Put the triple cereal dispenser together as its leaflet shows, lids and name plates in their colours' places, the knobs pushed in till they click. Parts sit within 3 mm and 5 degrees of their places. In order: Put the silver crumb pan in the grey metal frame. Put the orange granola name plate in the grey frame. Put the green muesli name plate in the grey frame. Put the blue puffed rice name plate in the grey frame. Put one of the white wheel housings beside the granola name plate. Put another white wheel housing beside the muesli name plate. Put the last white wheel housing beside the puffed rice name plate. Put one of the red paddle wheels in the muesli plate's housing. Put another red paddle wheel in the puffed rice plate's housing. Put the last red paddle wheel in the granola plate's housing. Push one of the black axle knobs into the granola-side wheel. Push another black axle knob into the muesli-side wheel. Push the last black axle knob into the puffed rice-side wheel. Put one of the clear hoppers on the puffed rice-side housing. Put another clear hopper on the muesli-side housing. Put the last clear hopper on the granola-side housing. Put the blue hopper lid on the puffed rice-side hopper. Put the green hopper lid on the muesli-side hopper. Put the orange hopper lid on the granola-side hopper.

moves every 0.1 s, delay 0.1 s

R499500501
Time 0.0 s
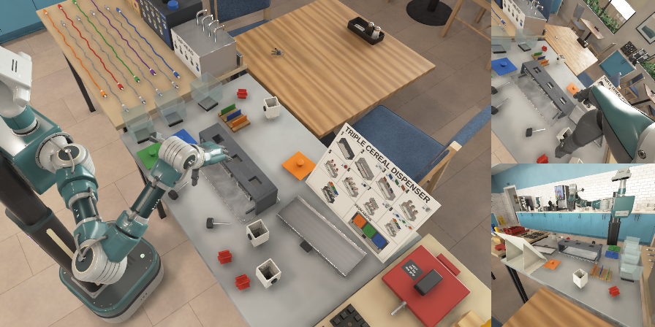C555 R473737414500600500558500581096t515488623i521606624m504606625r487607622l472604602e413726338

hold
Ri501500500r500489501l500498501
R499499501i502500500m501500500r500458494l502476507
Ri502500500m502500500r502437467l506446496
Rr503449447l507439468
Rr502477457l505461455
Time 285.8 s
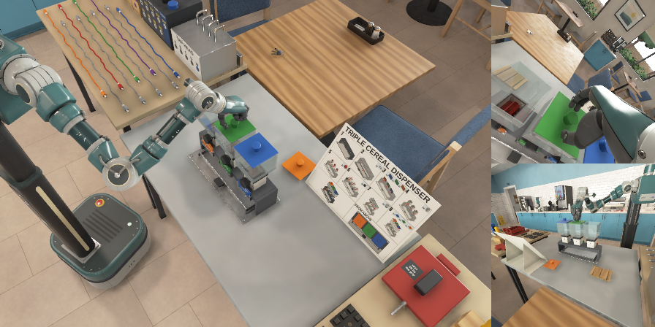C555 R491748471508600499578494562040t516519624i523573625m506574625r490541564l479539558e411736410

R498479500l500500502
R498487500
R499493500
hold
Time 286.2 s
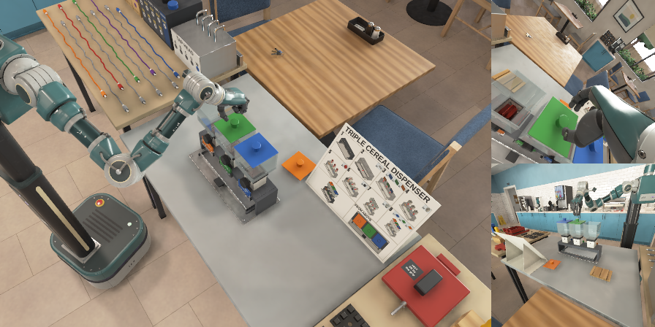C555 R490740471508600499578494562043t515518624i524576625m506576625r490541566l479539560e413733410

hold
hold
B500499500
B500497500
R498500499 B500494500
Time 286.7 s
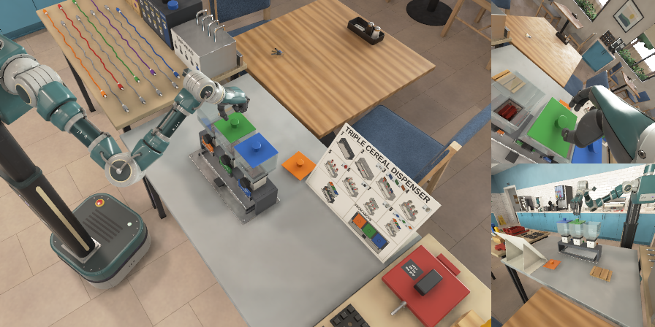C555 R491740471508600499578494563044t515518624i524576625m506576625r490541566l479539560e414733410

B499491500
B499487500
B498484500
B499481500
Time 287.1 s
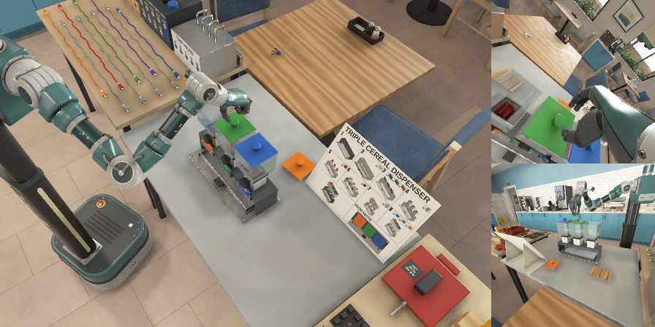C555 R494740469508600499578494563044t515518624i524576625m506576625r490541566l479539560e417733407

B498478500
B498475500
B498472500
B498470500
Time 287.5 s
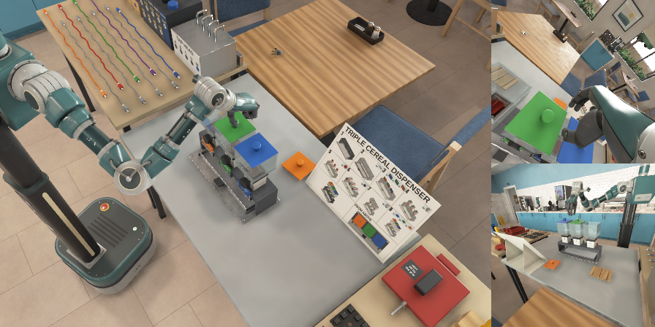C555 R501740463508600499578494563044t515518624i524576625m506576625r490541566l479539560e425733401

B497467500
B497464500
B497462500
B497460500
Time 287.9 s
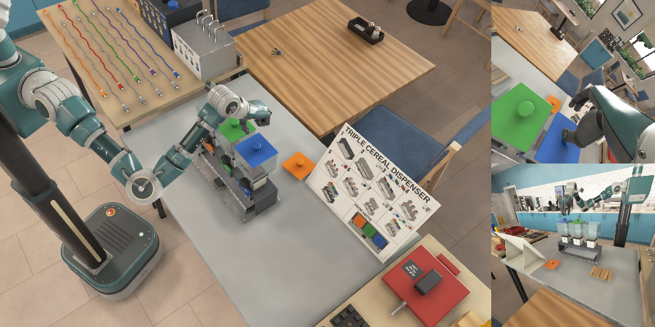C555 R511740455508600499578494563044t515518624i524576625m506576625r490541566l479539560e436733393

B496458500
B496455500
R498499500 B496454500
B497452500
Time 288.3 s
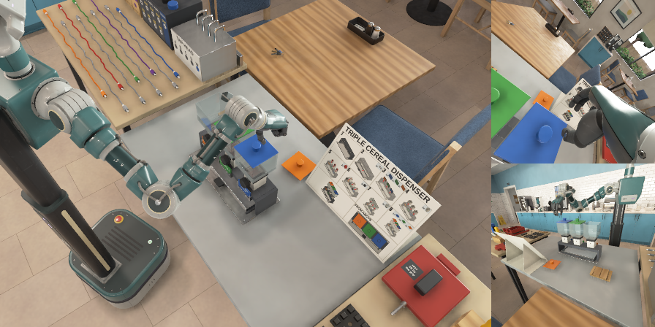C555 R524740444508600499578494563044t515518624i524576625m506576625r490541566l479539560e449733381

B497451500
B496449500
B496449500
B496448500
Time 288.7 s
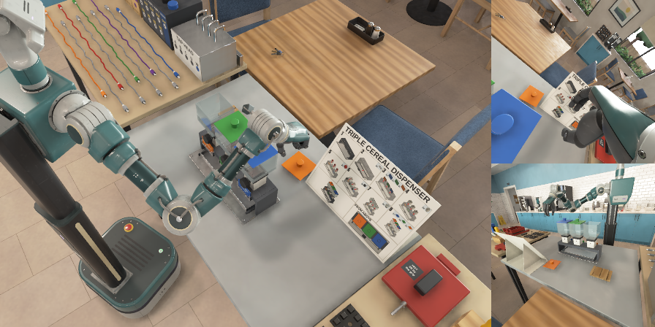C555 R540740432508600499578494563044t515518624i524576625m506576625r490541566l479539560e465733369

B496447500
B496447500
B496447500
B496447500
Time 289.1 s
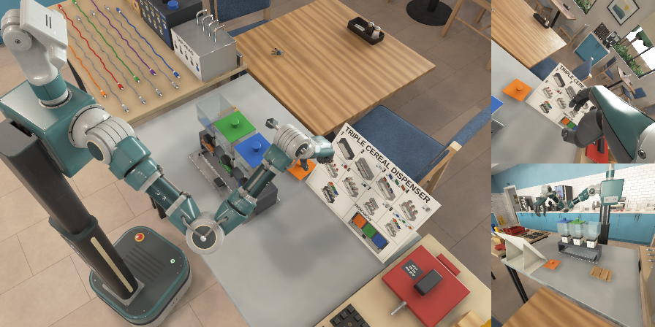C555 R554740420508600499578494563044t515518624i524576625m506576625r490541566l479539560e477733359

B495446500
B495447500
B496448500
B496449500
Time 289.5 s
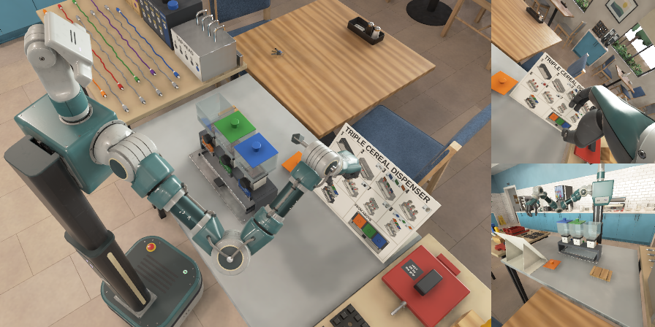C555 R573740405508600499578494563044t515518624i524576625m506576625r490541566l479539560e498733342

B496449500
B496450500
B496452500
B496454499
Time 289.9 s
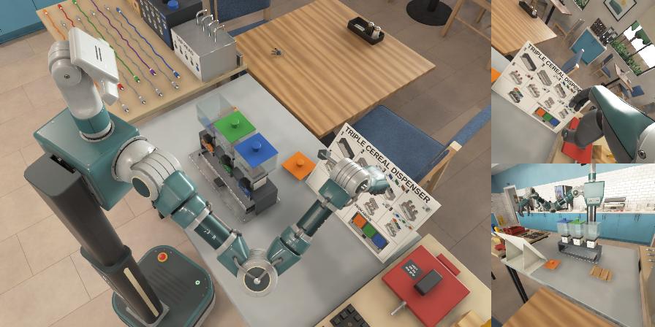C555 R587740394508600499578494563044t515518624i524576625m506576625r490541566l479539560e510733333

B496456500
B497457500
B497459500
B497461500
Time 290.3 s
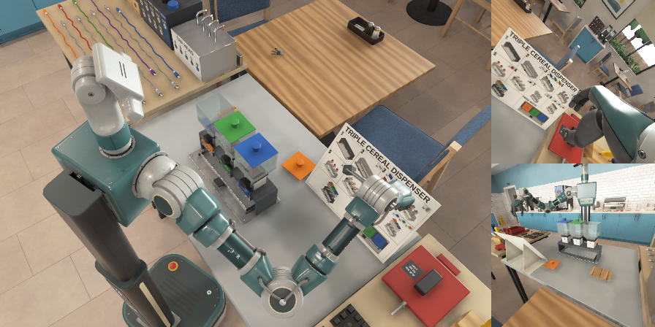C555 R602740381508600499578494562044t515518624i524576625m506576625r490541566l479539560e527733319

B497464500
B498466500
B498469500
B498472500
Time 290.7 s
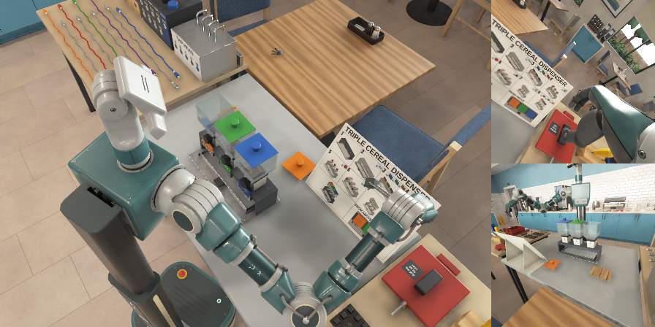C555 R614740372508600499578494562044t515518624i524576625m506576625r490541566l479539560e538733310

B498475500
B498478500
B498481500
B499484500
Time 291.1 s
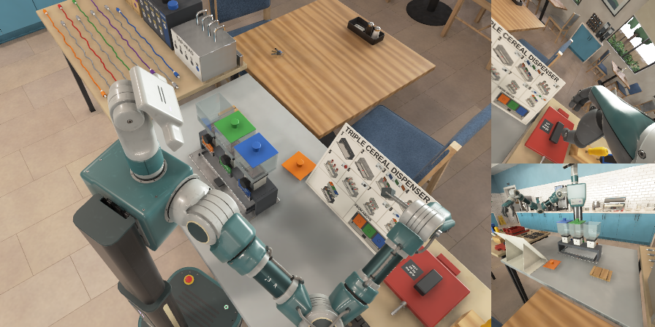C555 R621740366508600499578494562044t515518624i524576625m506576625r490541566l479539560e545733305

B499487500
B499490500
B499493500
hold
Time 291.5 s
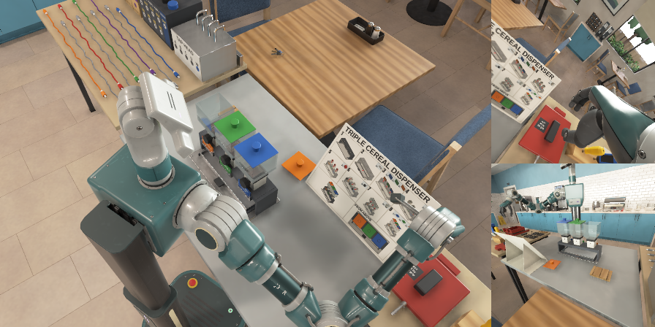C555 R625740363508600499578494562044t515518624i524576625m506576625r490541566l479539560e548733302

hold
hold
hold
hold
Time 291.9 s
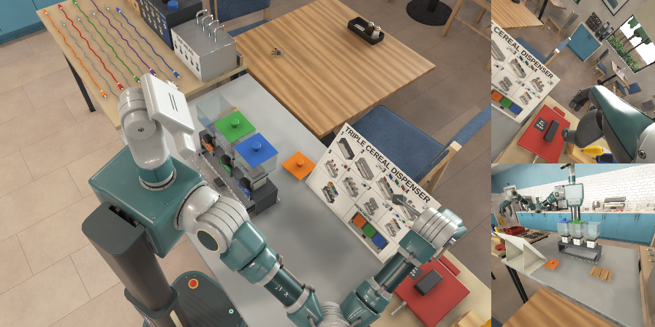C555 R625740363508600499578494562044t515518624i524576625m506576625r490541566l479539560e548733302

R494503508500498500500t500499500i500501500m500501500
R487508519500495500500
R478514534500491501500
R473519545500488501500
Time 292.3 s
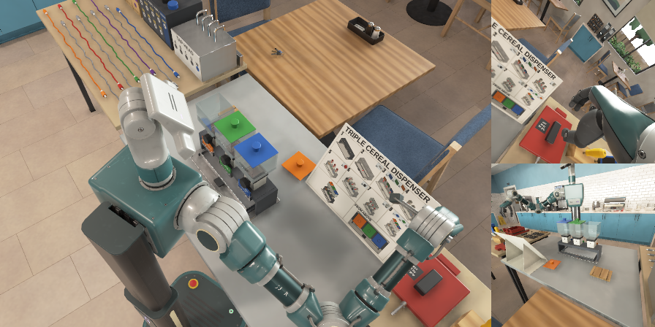C555 R623742367508600499575494566045t515517624i524577625m506577625r490541566l479539560e548734302

R468522553500485501500
R467524555501485501500
R466524556501484501500
R465524557501484501500
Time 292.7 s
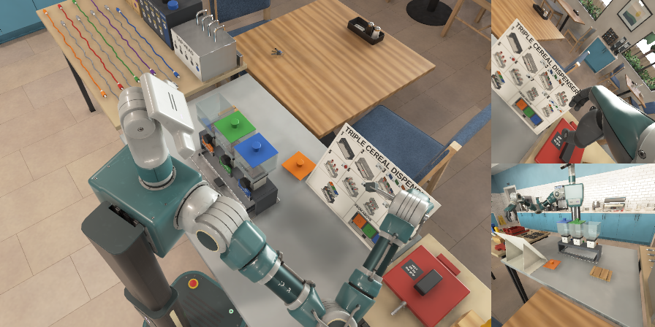C555 R610752388507600500561496579045t515517624i524577625m506577625r490541566l479539560e551735306

R465524558500484501500
R465524558500485501500
R466525557501485501500
R466525557501484501500
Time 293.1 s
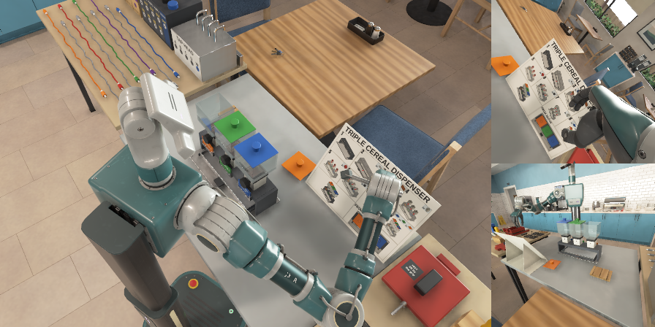C555 R597761411505600501543497590046t515517624i524577625m506577625r490541566l479539560e555738317

R466525558500484501500
R466524558500484501500
R465524558500484501500
R465524557500484501500
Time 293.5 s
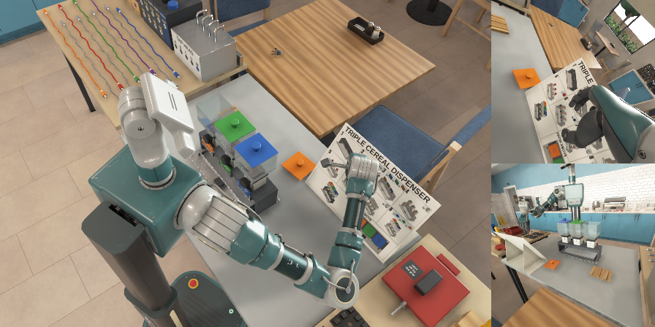C555 R583771434503600501522498598046t515517624i524577625m506577625r490541566l479539560e555747336

R466524557500485501500
R466524557500485501500
R466526556500485501500
R467528555500485500500
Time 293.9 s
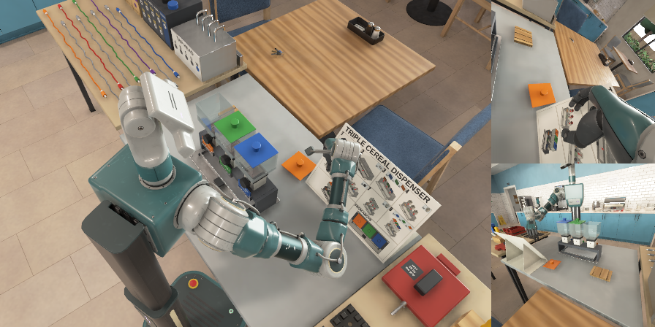C555 R569781457501600501500499600046t515517624i524577625m506577625r490541566l479539560e551752357

R470535551500486500500
R473542546500488500500
R478549535500491501500
R484550524501493500500
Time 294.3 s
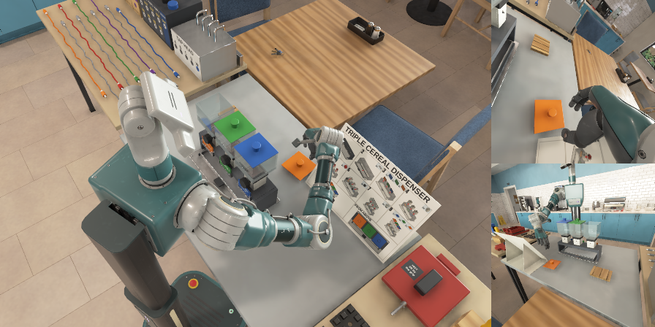C555 R558796477500600500482500598046t515517624i524577625m506577625r490541566l479539560e543754376

R492543512
R497532504
R499519500
R499511499500500500500
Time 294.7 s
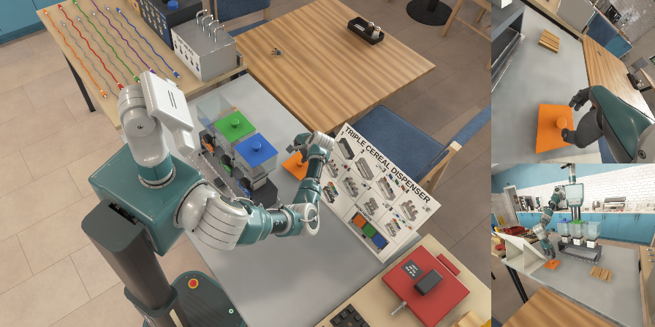C555 R555812482500600500477500597046t515517624i524577625m506577625r490541566l479539560e539756381

hold
R499501500
hold
hold
hold
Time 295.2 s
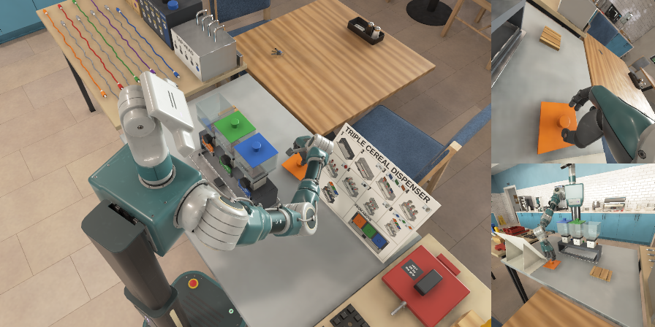C555 R555814482500600500477500597046t515517624i524577625m506577625r490541566l479539560e538756381

R498506499
R499514499
R498519499
R499518499
R499516499
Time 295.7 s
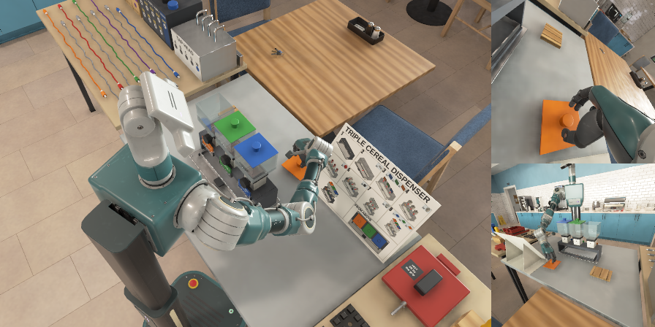C555 R555820482499600500477500597046t515517624i524577625m506577625r490541566l479539560e536757383

R499513499
R498507500
hold
hold
